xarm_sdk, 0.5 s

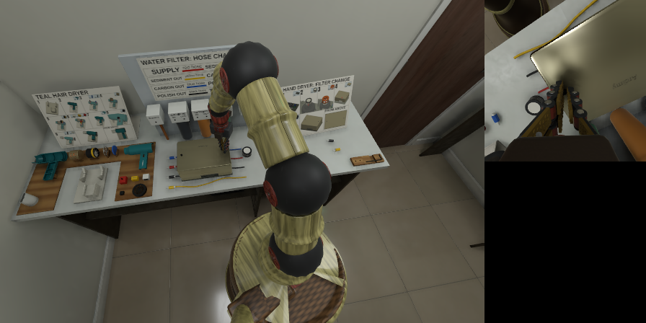R 590 -80 129, 0 0 -100, 76 65 0, 6. Head -32 59. Camera 38 156 987, 44 -27 -86, -52 -85 0
arm.set_servo_cartesian([589.7, -79.5, 128.8, -179.9, -0.2, 130.3])
arm.set_gripper_position(36)
head.move(-31.6, 58.9)

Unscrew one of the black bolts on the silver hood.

arm.set_servo_cartesian([588.4, -80.2, 129.3, -179.8, -0.3, 158.6])
arm.set_gripper_position(129)
